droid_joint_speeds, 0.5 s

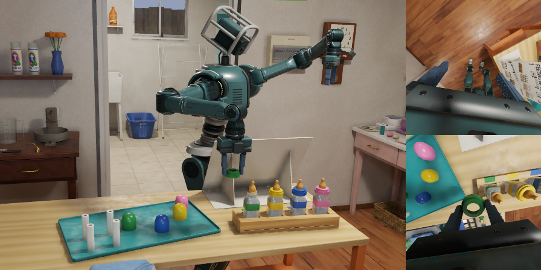R joints 106 93 -105 88 -91 91 -138, 354 -581 206, 0 0 -100, 72 69 0, 51. L joints 115 30 -82 73 -73 115 -131, 494 176 458, 0 0 -100, 0 -100 0, 110. Torso joints 488. Base. Camera 916 -1865 689, -46 86 -25, 88 48 3

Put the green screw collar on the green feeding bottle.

[-0.15, -0.40, -0.11, -0.26, 0.12, -0.24, -0.35, 0.63, -0.01, 0.01, 0.00, 0.02, 0.00, -0.01, 0.01, 0.00, 0.008, 0.000, 0.000, 0.000]
